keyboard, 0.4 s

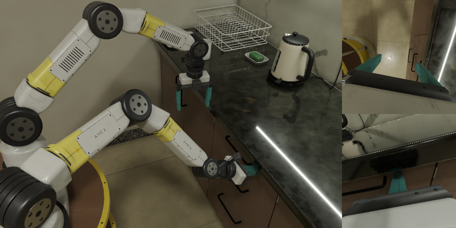R 336 932 839, 84 43 33, 37 0 -93, 0. L 86 756 1042, 0 100 0, 98 0 21, 110. Camera 1012, 0 61 79, 100 1 0

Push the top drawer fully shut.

R> a43 r11 s17 L> d1
